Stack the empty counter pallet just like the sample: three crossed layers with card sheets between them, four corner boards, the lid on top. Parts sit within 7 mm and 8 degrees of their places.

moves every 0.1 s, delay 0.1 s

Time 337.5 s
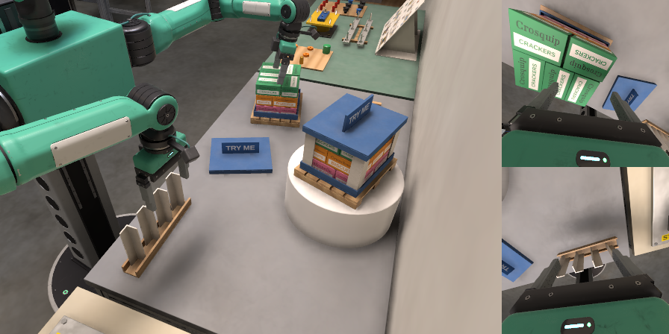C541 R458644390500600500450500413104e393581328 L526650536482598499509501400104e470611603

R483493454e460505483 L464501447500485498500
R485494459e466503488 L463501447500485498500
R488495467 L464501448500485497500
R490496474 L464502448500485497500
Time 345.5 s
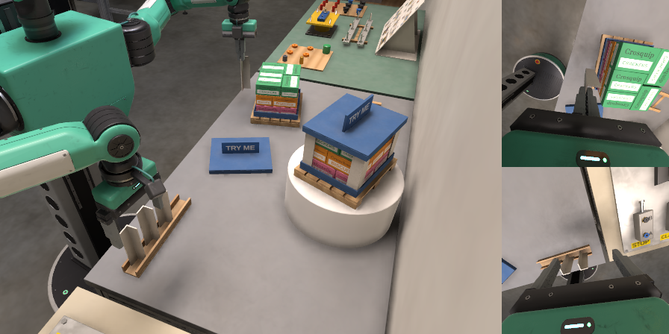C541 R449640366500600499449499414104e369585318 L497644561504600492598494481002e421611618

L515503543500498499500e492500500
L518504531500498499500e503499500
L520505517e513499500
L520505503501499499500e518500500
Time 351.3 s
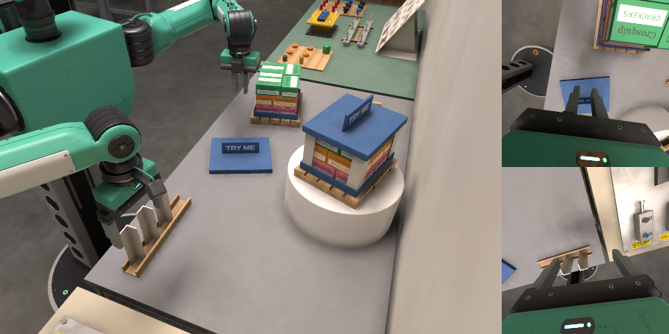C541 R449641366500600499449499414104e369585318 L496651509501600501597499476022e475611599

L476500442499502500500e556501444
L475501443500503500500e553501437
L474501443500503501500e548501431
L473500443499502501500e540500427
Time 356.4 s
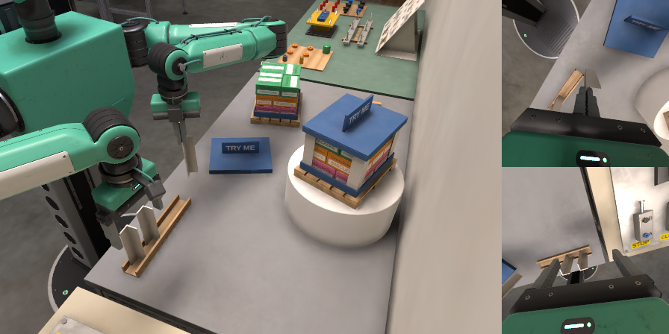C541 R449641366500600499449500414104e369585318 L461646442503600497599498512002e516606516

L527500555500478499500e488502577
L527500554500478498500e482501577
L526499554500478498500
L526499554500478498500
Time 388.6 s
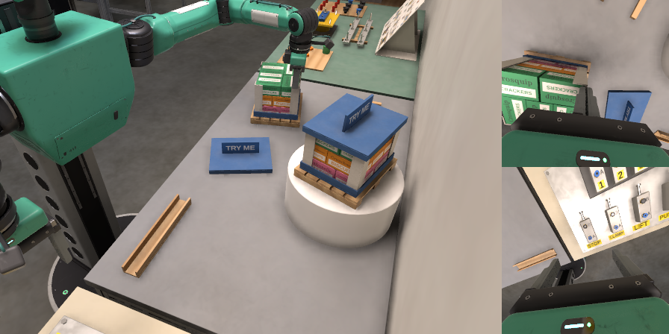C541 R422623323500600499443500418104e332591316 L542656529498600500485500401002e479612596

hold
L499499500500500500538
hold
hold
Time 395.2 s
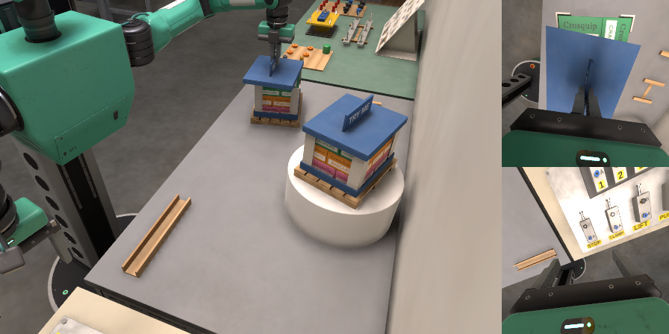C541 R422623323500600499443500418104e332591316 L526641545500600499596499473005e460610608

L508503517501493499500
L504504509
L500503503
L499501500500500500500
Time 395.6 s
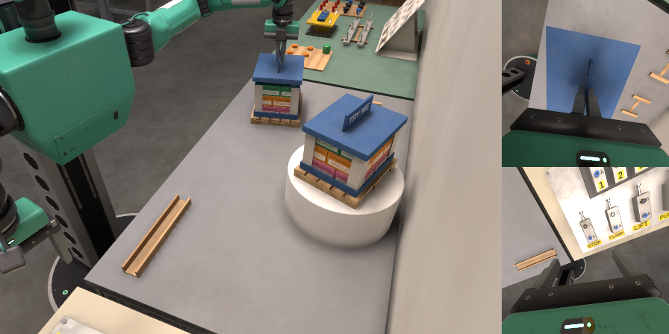C541 R422623323500600499443500418104e332591316 L531643553501600499599499485005e458609609

L499500500
hold
hold
hold
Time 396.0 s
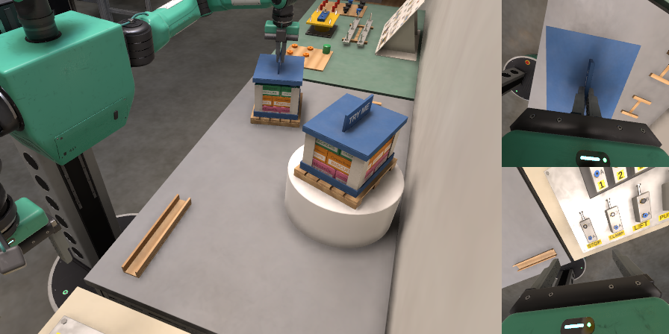C541 R422623323500600499443500418104e332591316 L531644554501600499599499485005e457609609

hold
hold
L498498499
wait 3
L499501500
L499503501
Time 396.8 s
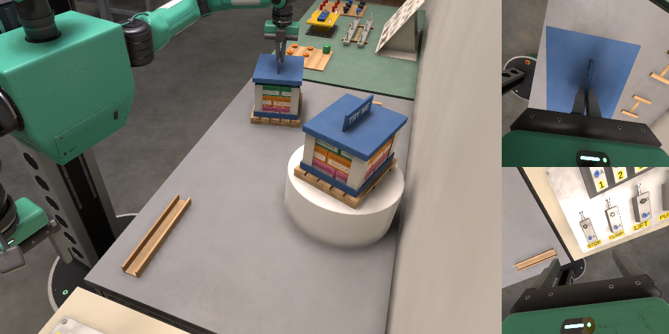C541 R422623323500600499443500418104e332591316 L531644553501600499599499485005e457609609

L499504502
L500503502501500500500
L499503501
L499504500
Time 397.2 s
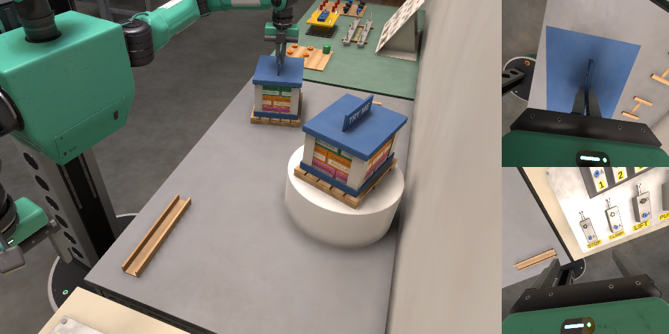C541 R422623323500600499443500418104e332591316 L531646554500600500599500485005e457609610

L499504500
L499504500
L499505500
L499505501
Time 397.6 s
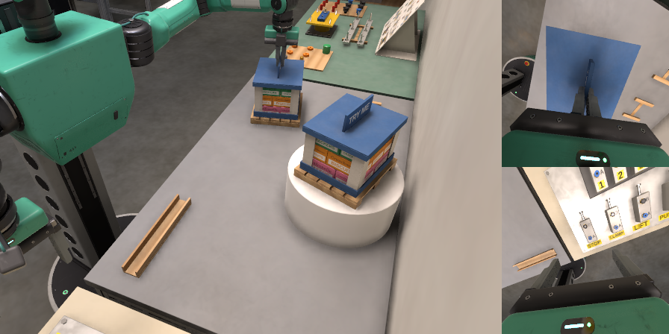C541 R422623323500600499443500418104e332591316 L531648554501600500599499485005e457609610

L499504501
L499504500
hold
hold
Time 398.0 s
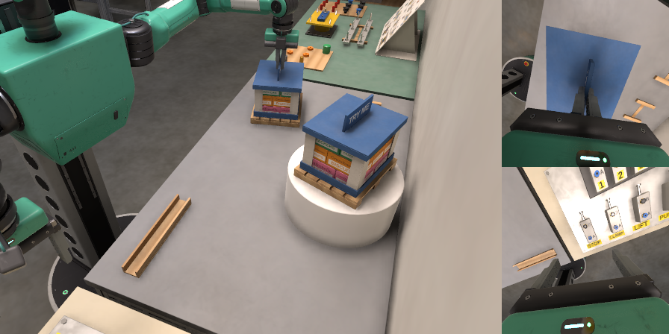C541 R422623323500600499443500418104e332591316 L531651554501600500599499485005e456609610

L499499500500500500540
L499499500500500500540
L499499500500500500540
hold
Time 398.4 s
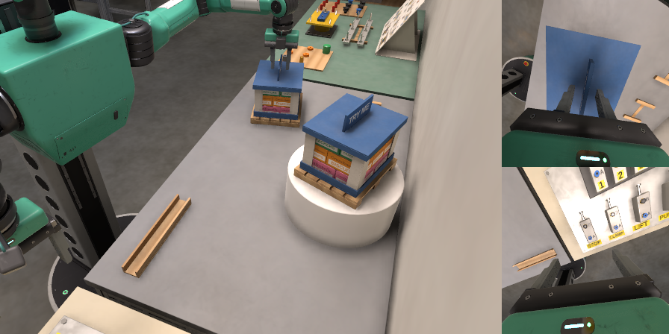C541 R422623323500600499443500418104e332591316 L531651554501600500599499485047e456609610

hold
hold
L498497500
L494485499
L488472498
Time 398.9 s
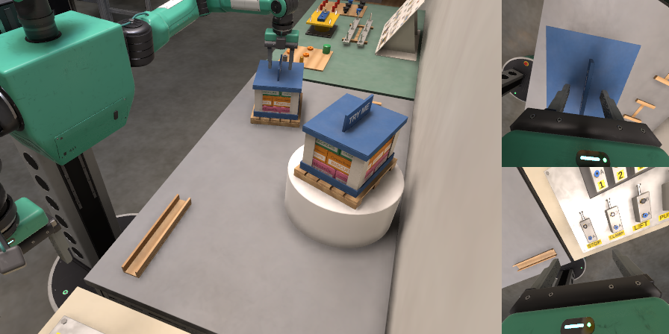C541 R422623323500600499443500418104e332591316 L531650554500600500599500485060e456609610

L473467496
L459469493e486504506
L455472492
L458476492500500500500e484496505
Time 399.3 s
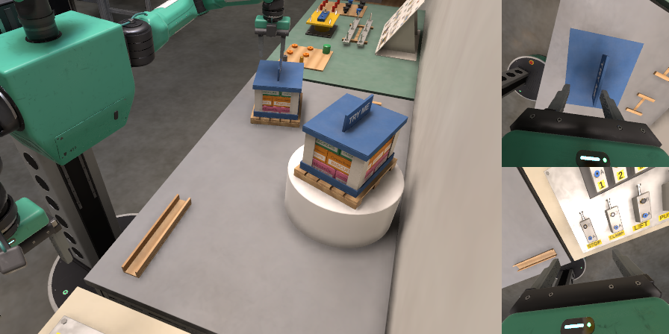C541 R422623323500600499443500418104e332591316 L520638552501600500599499485060e452610612

L465481493e485488504
L472485494e485484504
L484492497
L494497499
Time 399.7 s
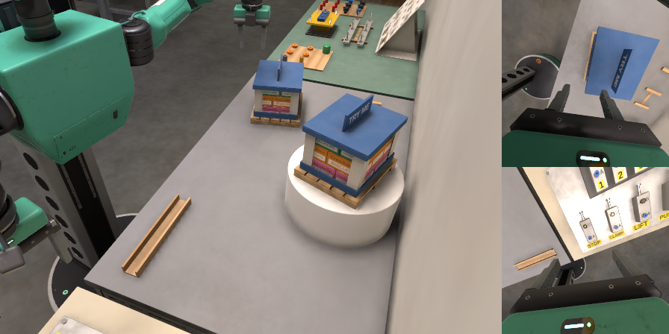C541 R422623323500600499443500418104e332591316 L505629549501600500599499485060e445606614

hold
hold
hold
hold
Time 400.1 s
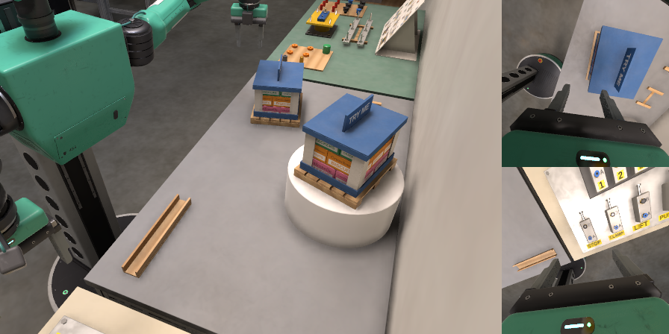C541 R422623323500600499443500418104e332591316 L504628549501600500599499485060e444605614

hold
hold
hold
hold
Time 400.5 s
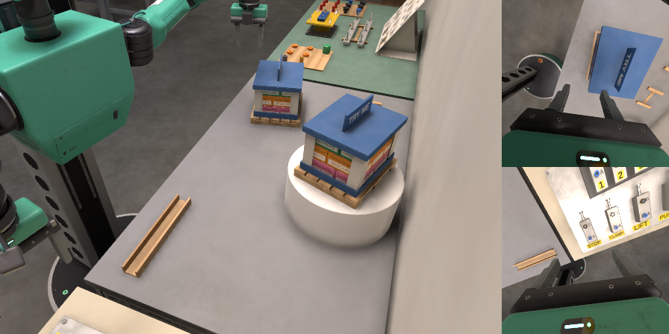C541 R422623323500600499443500418104e332591316 L504628549501600500599499485060e444605614

hold
hold
hold
hold
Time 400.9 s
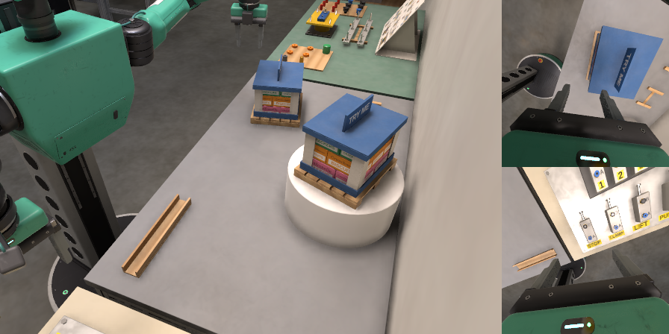C541 R422623323500600499443500418104e332591316 L504628549501600500599499485060e444605614

done
